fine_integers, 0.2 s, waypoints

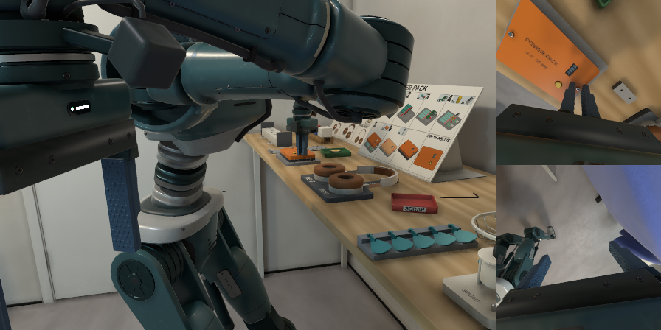R 164 -571 1075, 0 0 -100, 0 -100 0, 110. L 135 613 895, -1 -1 -100, 82 -57 0, 13. Base. Camera 340 -756 1200, -28 93 -24, 96 28 -4
16367,-57109,107497,31416,0,-1,11000,13530,61322,89518,27778,14529,-156,1275,0,0,0

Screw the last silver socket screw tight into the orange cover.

16365,-57106,107519,31416,0,0,11000,13430,61342,89519,27825,14441,-155,993,-1,1,0
